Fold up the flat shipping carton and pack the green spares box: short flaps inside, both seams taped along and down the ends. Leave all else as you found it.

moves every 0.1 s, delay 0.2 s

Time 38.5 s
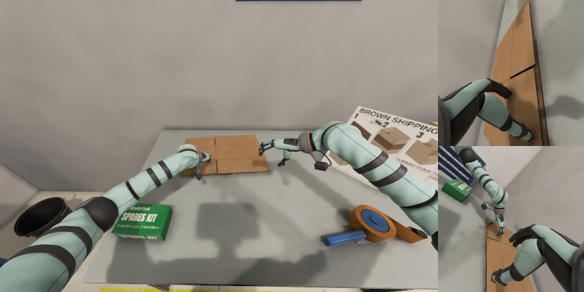C541 R546594342476596516416471546063t513502604i518577605m503577605e616577270 L477635370476594524434502425074t513504605i516417605m504417605e421592290 E500533

L506501469499501502500i504505502
L506501466499502501500t500500499i504507502
L506502467498502501500i504508503
L506502468498502501500i504509503
L507503468498502501500t500501500i504510503
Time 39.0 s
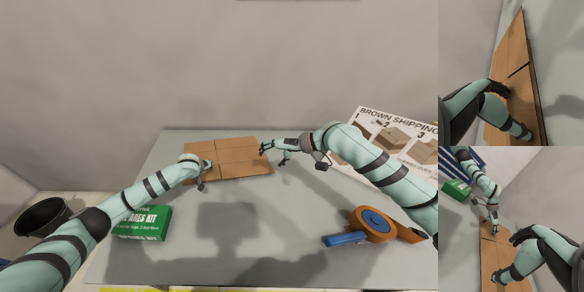C541 R546594341476596516416471546063t513502604i518577605m503577605e616577269 L480635357475594524433502425077t513504605i517412604m504417605e417597284 E500533

L507503468
L506503467498502502500i504511502
L506503467i504512502e497507492
L505503469i504512502
L504504474498502502500i504511502
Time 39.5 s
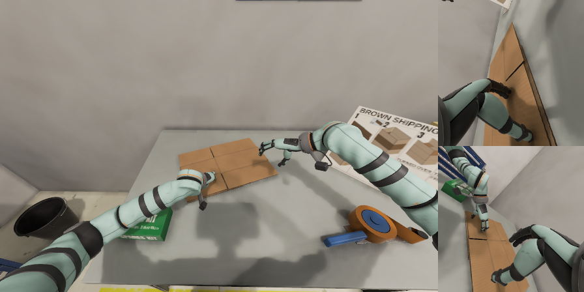C541 R546594341476596516416471546063t513502604i518577605m503577605e617577269 L484635340476594525431502427077t513505604i517413605m504417605e414603278 E500533

L502501480i504511502
R501501500 L498489489497502501500i504511502
R504504502 L491476499497503498500t500497500i502509501m500503500
R514514509 L476474512497506492500t500495500i498502499m500505500
R524524516 L462481522496510487500t500495500m500505500
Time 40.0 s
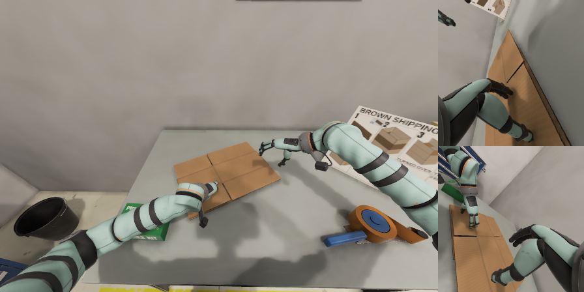C541 R547594341476596516416471546063t513502604i518577605m503577605e616577269 L485633329477594525430501429072t513505604i520423606m504417605e413605275 E500533

R528531519 L452488528496513483500t500495500i498501499m500505500
R530535520 L447491532496514480500t500495500i499504500m500505500
R532537520500499499500 L445492534496513479500t500495500i499505500m500505500e471479488
R531535519 L447491533497511480500t500495500i500505500m500505500e487490494
R520521511 L467493520499507487500t500496500i500504500m500505500
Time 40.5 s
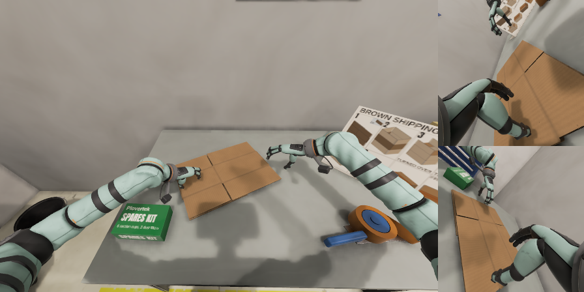C541 R560609350475596516416470545063t513502604i518577605m503577605e614584268 L467625341506598519419516444060t513498605i518427605m503424605e392592271 E500533

L489496506t500496500i500505500m500505500
Lt500496500i500505500m500505500
R500498498 Lt500496500i500505500m500505500
Lt500496500i500505500m500505500
Lt500496500i500505500m500505500
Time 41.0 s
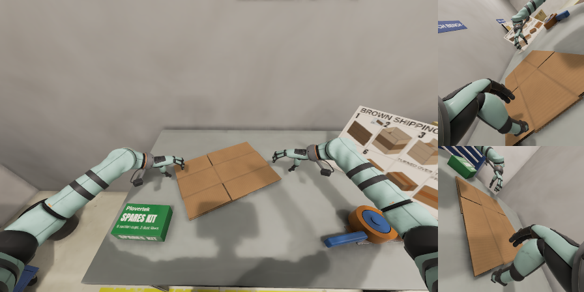C541 R569619355475596516415471545063t513502604i518577605m503577605e611587269 L453622350527595515418531452046t513492605i518434605m504431605e388589269 E500533

Lt500496500i500505500m500505500
Lt500495500i500506500m500505500
R500498499 Lt500495500i500506500m500505500
Lt500495500i500506500m500505500
Lt500495500i500506500m500505500
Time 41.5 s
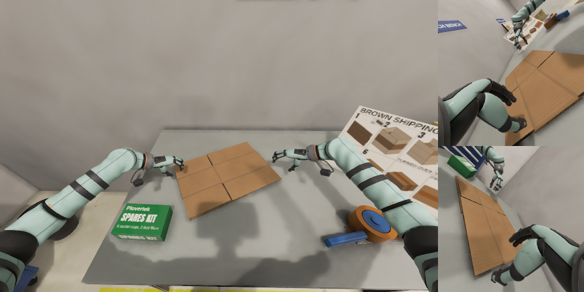C541 R569619355476596516415471545063t513502604i518577605m503577605e611587270 L453622350526595515418530452033t513486605i518442605m504439605e388589269 E500533

Lt500495500i500506500m500505500
Lt500495500i500506500m500505500
Lt500495500i500506500m500505500
Lt500495500i500506500m500505500
Lt500495500i500506500m500505500
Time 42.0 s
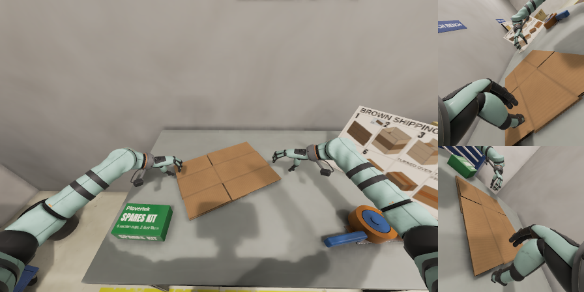C541 R569619356476596516415471545063t513502604i518577605m503577605e611587270 L453622350526595515418530452018t513479605i518451606m504446605e388589269 E500533

Lt500494500m500505500
Lt499494500m500505500
R498499499 Lt499494500m500505500
R485502503 Lt500494500m500505500
R469506508500498500500 Lt500494500
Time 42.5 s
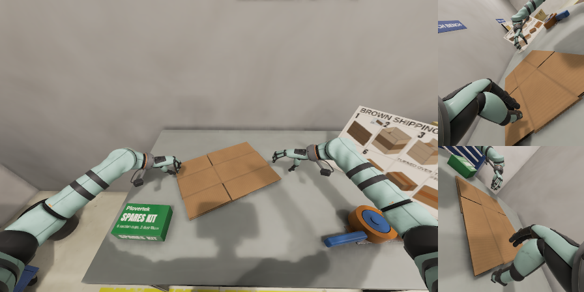C541 R569619356476596516415471545063t513502604i518577605m503577605e611587270 L453622350526595515418530452003t513472605i518459605m504454606e388589269 E500533

R462508509 Lt500496499i500501500m500501499
R462508509501498500500 Lt501488496i499506498m500504498
R470512506 Lt502484493i499510496m500505497
R479516503500499500500 Lt505468482i497521488m501511494
R489517501 Lt505471484i498520489m501509495
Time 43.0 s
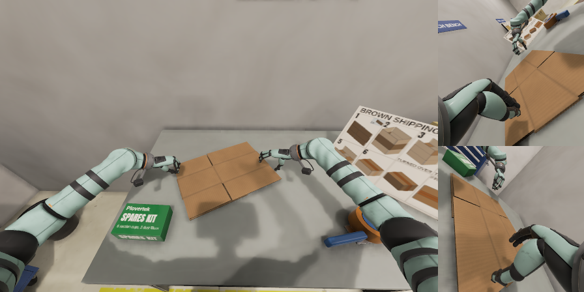C541 R553623360475596515414471542063t513502604i518577605m503577605e603590276 L453622350526595515418530452000t512466605i518458605m504458605e388589269 E500533

R497516500 Lt504480490i498513493m501506497
R500514499 Lt506476486i498516491m501508496
R500510498 Lt506475485i498517490m502509495
R500505498 Lt506474484m500510494
hold
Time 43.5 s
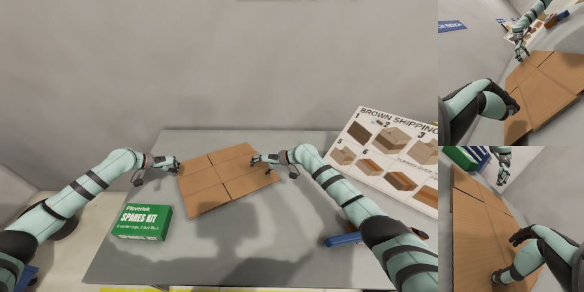C541 R548633361475596514414471542063t513502604i518577605m503577605e597594278 L453622350526595515418530452000t511460603i517462604m504460605e388589269 E500533

Lt506475485i498517490
hold
R500505498t501500501
R500503492
R500502485
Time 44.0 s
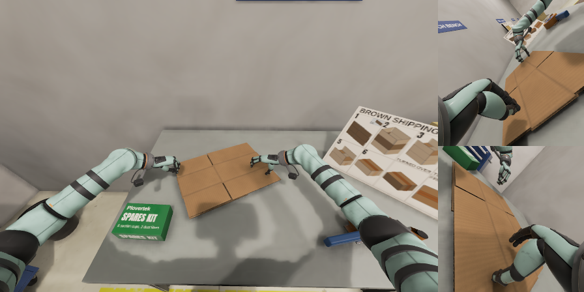C541 R548633362476596514413472542062t512502604i518577605m503577605e596594279 L453623351526595515418530452000t511459602i517462604m504460605e388589270 E500533

R501501477
R501501470t506496500
R502502467t506495500
R501502467t506495500
R501502468t505494499
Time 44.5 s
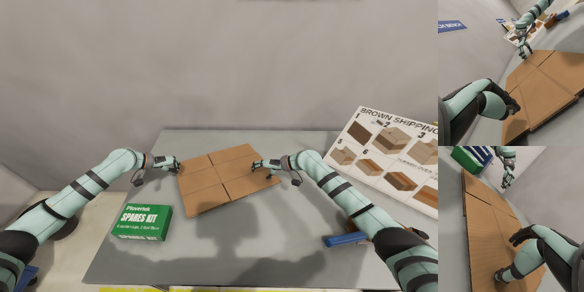C541 R548633352476596515413472542059t510505605i518577605m503577605e603596271 L453622350526595515418530452000t511459602i517462604m504460605e388589269 E500533

R502502468t505494499
R503502468
R503502470
R502502474t501496500
R501501479
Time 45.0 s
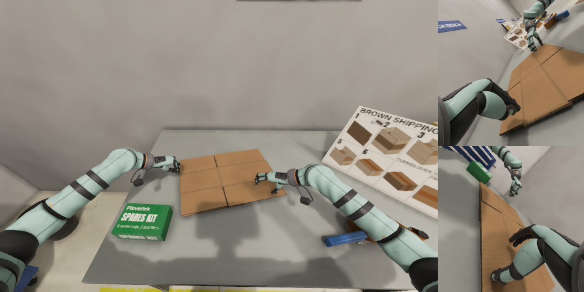C541 R549633336476596515413472542062t515502604i518577605m503577605e612597257 L453622350526595515418530452000t511459602i517462604m504460605e388589269 E500533

R501490487 L500499499
R503478497t501496500 L500499498
R509475510t499500500 L499499494500499500500
R516479521t498502500 L498499490
R522484530t498503500 L497499486500499500500
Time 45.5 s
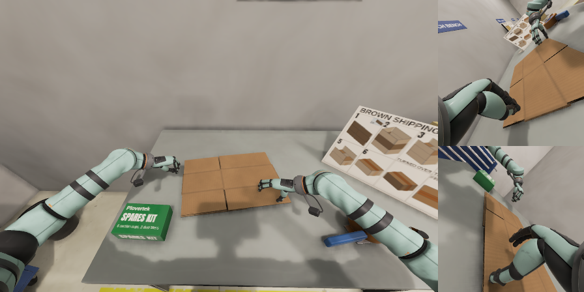C541 R550628327476596515414472542065t515499604i518577605m503577605e617594252 L453622350526595515418530452000t511459602i517462604m504460605e388589269 E500533

R527487537 L496499484500498500500
R529488540 L497499484500498500500
R529489539t499501500 L497499485500498500500
R518493524 L499499490
R506497507
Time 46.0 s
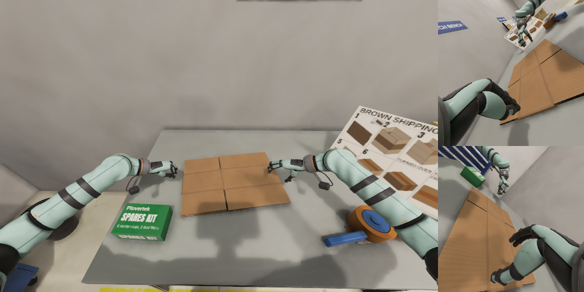C541 R562620345475596514414471541063t513501604i518577605m503577605e615588263 L451623343526595516419530449000t511459602i517462604m504460605e383589263 E500533

L500498498
hold
hold
hold
R498502511500499500500m500501500 L499503503500513500500
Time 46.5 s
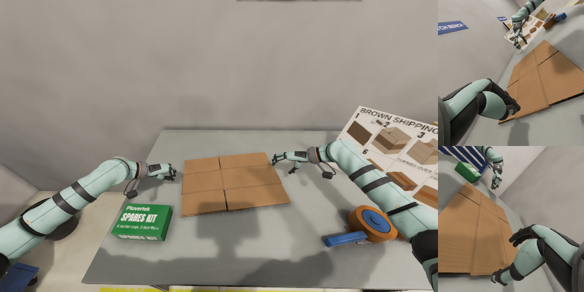C541 R567619352475596515414471541063t513501604i518577605m503577605e613586268 L451623341526595516420530448000t511459602i517462604m504460605e382588261 E500533

R496507522500498500500 L499507506500526501500
R495511523500498499500 L500510507500528501500
R496513519501498499500 L501513506500524501500
R497519510 L504519503499515503500
R496524502 L506524500499507505500
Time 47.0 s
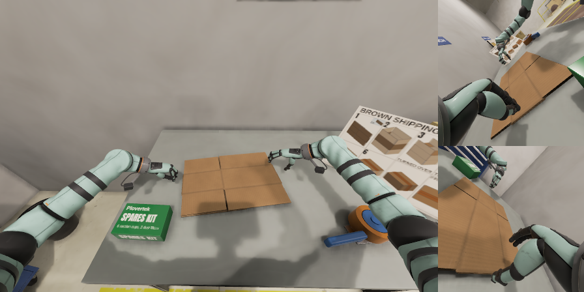C541 R566623360475596514412472539063t513501604i518577605m503577605e606587275 L451627343529596507407530479000t511459602i517462604m504460605e388589268 E500533

R494519499500500500500 L508520499500502504500
R491512498 L508513500500500503500
R490506497 L508507500
R490502497 L509503499
R491499497 L508500499
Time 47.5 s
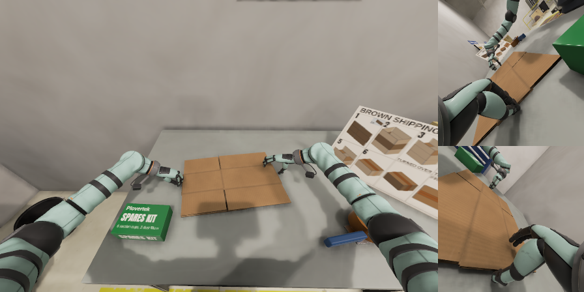C541 R562633362475596513412471538063t513501604i518577605m503578605e599591278 L455638344524597502404524489000t511459602i517462604m504460605e396593274 E500533

R492498497t501501500 L507500499t506475484m500508495
R493497498t504505501 L507500500
R493495499t507507501 L507500500
R493492500501500502500t509510502 L507500500
R493489500501500503500t509507502i500497500 Lt505477487i497517490m500506496
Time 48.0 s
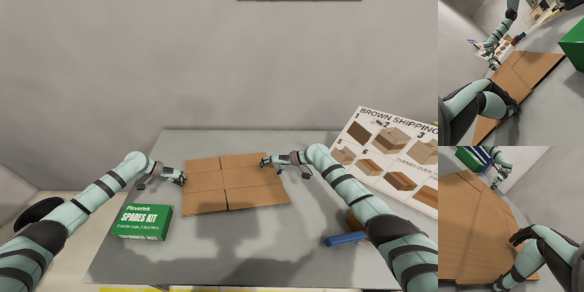C541 R559633361476596514412472538071t506493603i518577605m503578605e599592278 L457638345523597503403523488000t511460603i517463604m504462604e397593275 E500533

R493488499501501504500t508512503i500494501m500498500 L505501499t504482491i498514493m500505498
R493488499502501505500t508520504i500489501m500495500 L504501499500501498500t503487494i498510495m500503498
R493487498502501505500t508530503i500486500m500492500 Lt503491496i499507496m500501499
R493485498502500506500t508528504i500490500m500495500 L503501499500500497500t502496499i499504498m500499500
R492484498502500506500t511513503i500510500m500504500 L501501499500500496500t502497499i500503498
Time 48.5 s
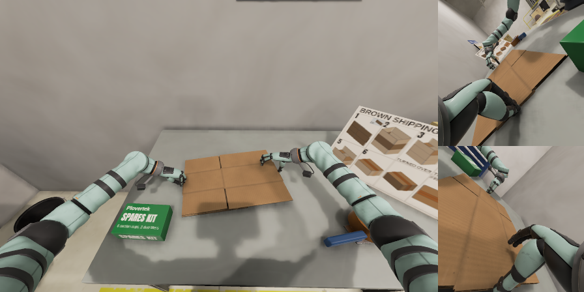C541 R558628361472594516413467537070t503490602i518569606m503575605e600591277 L457638345524597503404524488000t511462603i518464604m504463604e397593275 E500533

R491483498502501506500t515514503i500514500m500506500 L500501499500501496500
R491481497502501507500t518516503m500505500 L498502498501501495500
R492481497502500507500t519519502 L498501498501500494500i499503499
R493487498t520520502 L500501498
Rt519521500 L503501499500501498500
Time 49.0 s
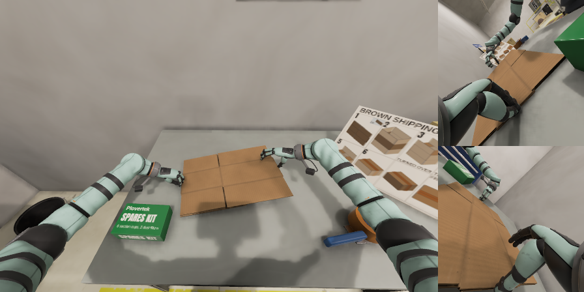C541 R556619361464591520416459536071t503492602i518576606m503576605e602591275 L456638344531595504406531488000t511463603i518463603m504463604e397595274 E500533

Rt519521500
Rt519522499
Rt519521498
hold
hold
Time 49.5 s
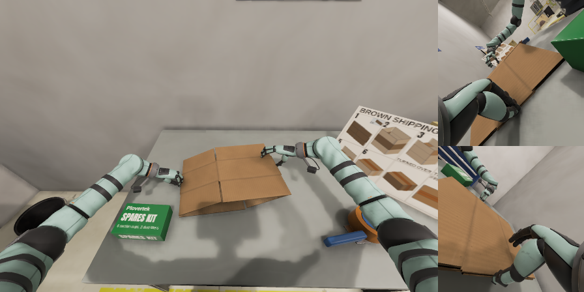C541 R556617361462590521417457535063t512501604i518577605m503577605e603591276 L455638345533594505406533489000t511463603i518463604m504463604e397596273 E500533

hold
R483492497500501504500 L503501499500500496500
R474482495501501506500 L502501499500500494500
R470480494502501506500t515515498 L504502499501501493500
R468482495501500506500 L505502499501501492500
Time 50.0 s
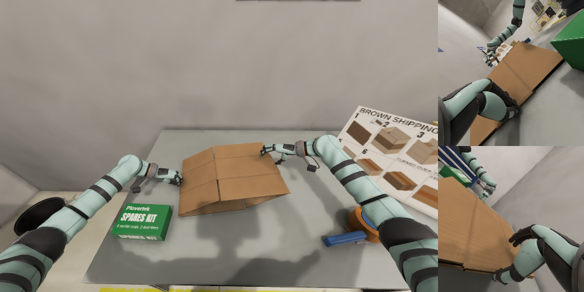C541 R554613361461590521417456535061t512503604i518577605m503577605e603590276 L454638345535593505407536488000t511463603i518464603m504464604e396596273 E500533

R465486496500500506500t518515499 L505502499500501493500
R462490496t520515499 L505502499500501494500
R459494496t522514499 L505502500500501494500
R457497496500500505500t524515499 L505501501500501494500
R499500502500500500500t525515499i500498500m500498500 L499501502500500500500
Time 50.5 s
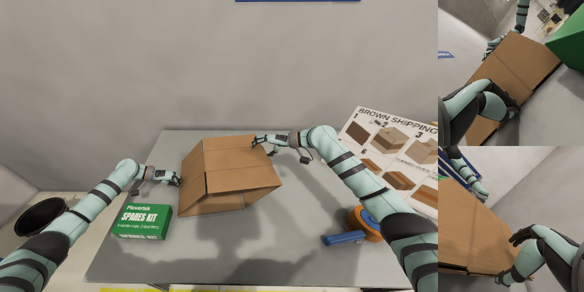C541 R541600360460589523418454534061t506503603i518577605m503577605e603587279 L454638345545589506412546489000t511463603i518464603m504464604e398599272 E500533

R507506504t526514499
Rt518507499 L502500501i499499500m500498500
Rt513503499 Lt502496499i499501500
Rt510498500 Lt502493498i499503499m500499500
R496506498t508494501 Lt503492497
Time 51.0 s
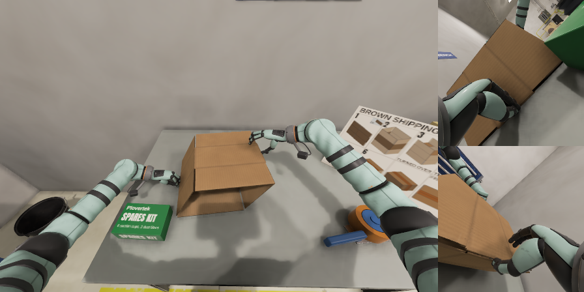C541 R539596359462589523417456534046t524517603i518575605m503575605e603584280 L453638344546588507412547489000t511462603i518461604m504463604e398599271 E500533

Rt506491501 Lt503491497i499506497m500500499
Rt504488501 Lt503492497i499505498
Rt503487501 Lt503490496i499505497
Rt503489500 Lt503488495i499506497m500501499
Rt503493500 Li499507497
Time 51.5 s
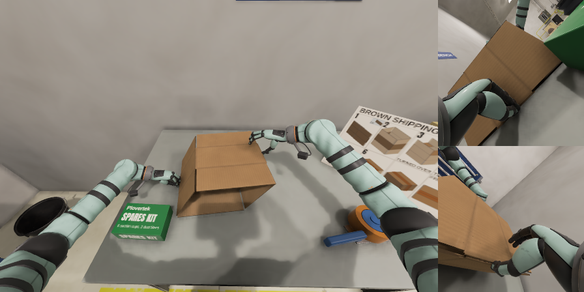C541 R539596359461589523417455534053t521509604i518575605m503575605e603584280 L453638344546588507412547489000t511461603i517462604m504462604e398599271 E500533

Rt503498500 Lt504487494i499508496m500502498
Rt503503501 Lt504486494
Rt503506501 Lt504489496i500509496m501502499
Rt504509501 Lt503495498i499505498m501501500
R496500499t501508502i500498500m500499500 L503500500500501499500t502498500i499504499m500500501
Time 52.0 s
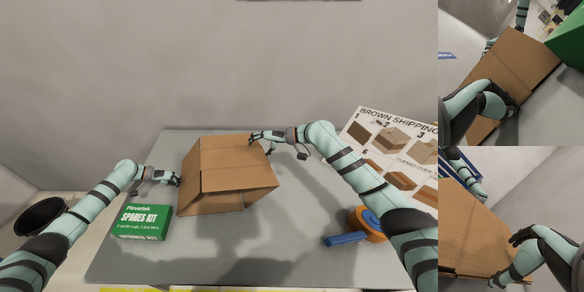C541 R539597359461589523417455534068t514495604i518575605m503575605e603585280 L453638344546589506412547489000t511460603i518463604m503462603e398599271 E500533

R493496498t500512502i500495500m500497500 L504501500500501496500
R489492498t500517502i500492500m500495500 L505502500499501495500m500499500
R484491499t502516501 L505502500499501496500
R480492499t503503500i500506500m500504500 L504502500500501498500t502501501i500499501m500497501
R478493497t505499499 L502502499500501499500t502501500i500498501
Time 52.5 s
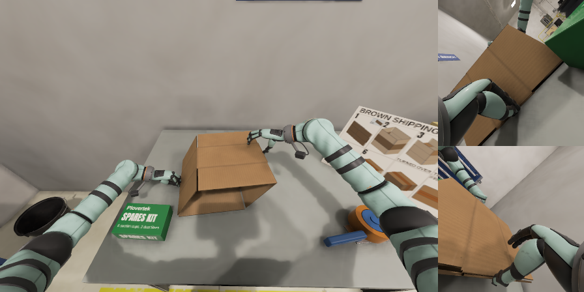C541 R536594358461589523417455534056t509502605i518569605m503571605e603584280 L454638345551586506415551490000t511461603i517463604m503462604e400600271 E500533

R478494496 Lt502500500
R478495496t507500500 L503502499500500500500t502499499i500501499m500498500
R483497497t508501501 Lt502497499i499504499m500499500
R492500498 Lt503494498i499505498m500500499
R507505500t508500501 Lt503491496i499507497m500501499
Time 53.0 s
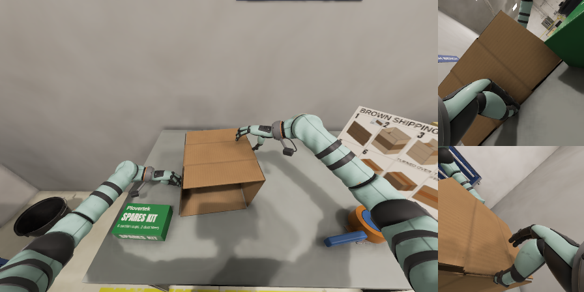C541 R525590357461589523417455534061t509502604i518576605m503576605e600582284 L454638345553585506416553490000t511461603i518460605m503462604e401600271 E500533

R526511502 Lt503490496
R538517504t508499500 L503500500499500502500t503490496i499507497m501502499
R541523504 L502499500499500505500t503494498i499507497m501502500
R537527503t508498500 L501499499499500506500t502499500i499503499m500500501
R532528501t508499500 L500499499499500506500i499505498m500501500
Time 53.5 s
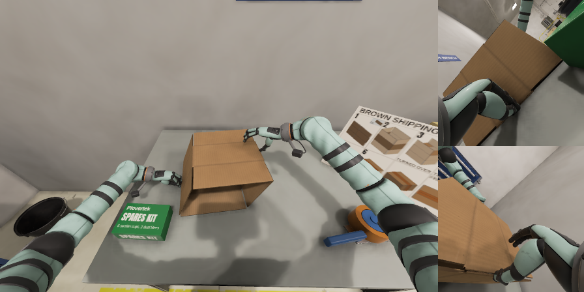C541 R536593358461589523418455534060t511503604i518576605m503576605e602583282 L454638345551586505415551490000t511460603i518461604m504461604e400600272 E500533

R529527501 L499499499500500506500t502502500i499499500m500498500
R528527502t507502501 L498498499500501506500
R528521501500502500500t505502501 L497495498499501506500t502505502i500494502m500494502
R528511499500505500500t501503501 L495490498499500505500t501523505i501477505m499479505
R522500491499513500500t496501500 L491481497499500504500t500539503i502458503m499463504
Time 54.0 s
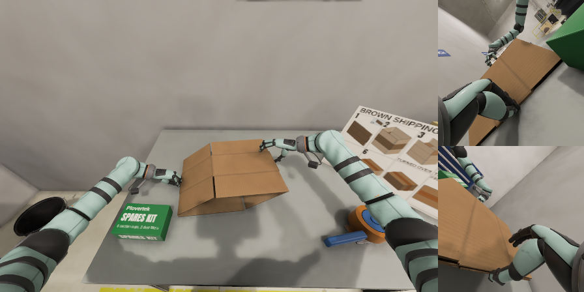C541 R554608359460589523418454534063t518501604i518576605m503576605e605588275 L454638344541591504409541490000t511461603i518462604m504460604e398598272 E500533

R511490481499523500500t494500500 L487471495499500504500t502545499i500456499m500457500
R501485474499529500500 L485464493500499504500t501532496
R493484471500530501500t497500500e524492467 L485462492500498503500i499483496m501483496
R483486470501528502500t498504500i500496500m500496500e508508474 L486463491499494502500
R473491469503525503500t499503500e488532481 L488463489499489501500
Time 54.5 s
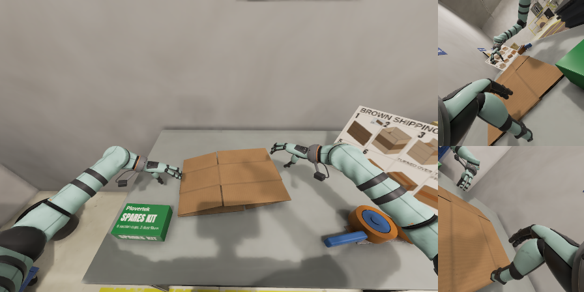C541 R561606351472589535437456563062t514502605i518576605m503576605e617587260 L447624342533594504406533489078t512506604i518416606m503414607e390590271 E500533

R465496468505523503500t499503500 L489463486499484501500
R457500466507522503500t500502500m500499500 L490463483500480500500
R454503465509520503500t500511500i500493500m500496500 L492463482500479499500
R454507464509517502500t500499500i500499500m500499500 L493464482500480499500
R459515463510514502500t500507500i500494500m500496500 L495465485500484500500
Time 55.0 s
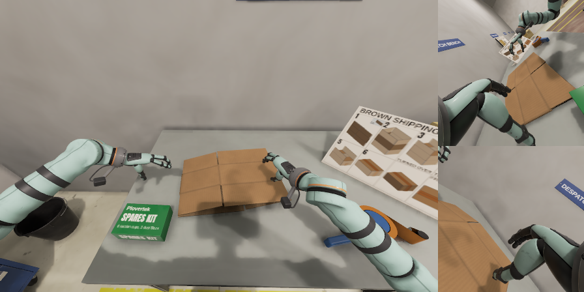C541 R543604334486584552473446579054t513506605i518572605m503572605e608606249 L441604335528595512413530462080t512510603i518411604m504410605e376578260 E500533

R465524462513509503500t500499500i500501500m500499500e464525450 L497466488500490500500
R471532462516505502500e484512445 L499467489500495499500e493471491
R476539462518502502500e493503444 L499467490
R482533470514500501500e497499458 L500475493
R490518485506498500500e499498482 L500488496499500500500
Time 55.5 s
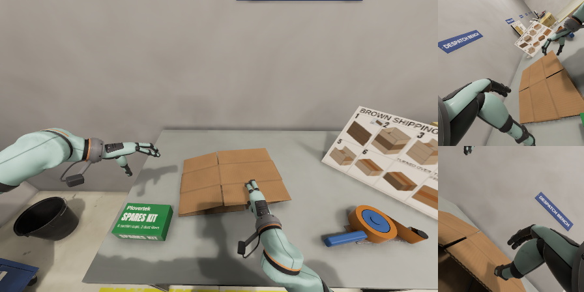C541 R524615315494567574492426567047t513510605i518569606m503569605e584625226 L438585328525595518423531444080t512511603i518411604m504410605e368560250 E500533

R497506497e500499497 L500497499
Re501500501
hold
hold
R501499498
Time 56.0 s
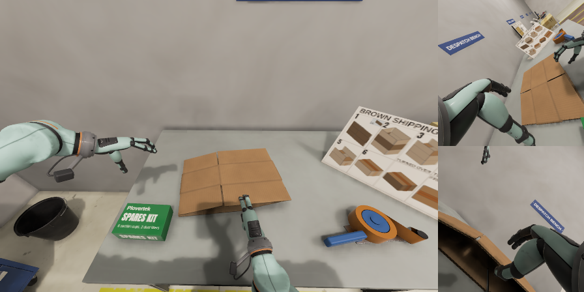C541 R520622309492560579491420560047t513510605i518570605m503569605e583625215 L438581327525595517424530443080t512511603i518411604m504410605e367555249 E500533

R502499498 L503498498
R503499498 L503498498
hold
L501498499
hold
